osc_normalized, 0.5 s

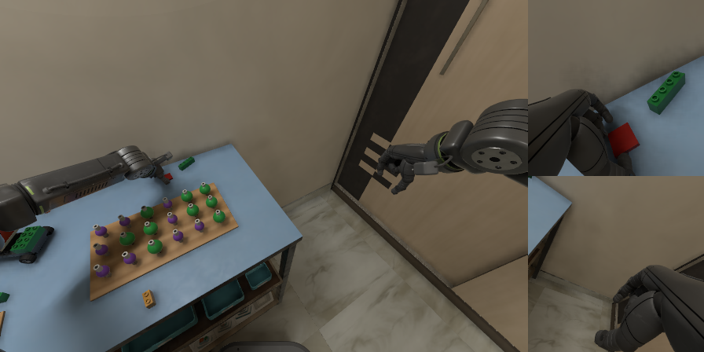R 432 -270 205, 0 -1 -100, 99 17 -1, 26, tips 13 13 105, 13 66 105, 5 37 62, -8 33 56, -18 33 50. L 632 348 10, 15 -21 -97, -81 -59 0, 28, tips 13 -11 91, 13 -67 92, 6 -36 62, -9 -34 56, -18 -33 50. Base. Head 0 46. Camera 134 0 526, 70 0 -72, 0 -100 0

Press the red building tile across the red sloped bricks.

[-0.002, -0.001, 0.001, 0.000, 0.000, 0.000, 0.36, 0.000, 0.000, 0.000, 0.000, 0.000, 0.000, 0.000, 0.000, 0.000, 0.000, 0.000, 0.000, 0.000, 0.000, 0.000, 0.000, 0.000, -0.035, 0.000, 0.000, 0.000, 0.30, 0.000, 0.000, 0.000, 0.000, 0.000, 0.000, 0.000, 0.000, 0.000, 0.000, 0.000, 0.000, 0.000, 0.000, 0.000, 0.000, 0.000, 0.000, 0.000, 0.000]
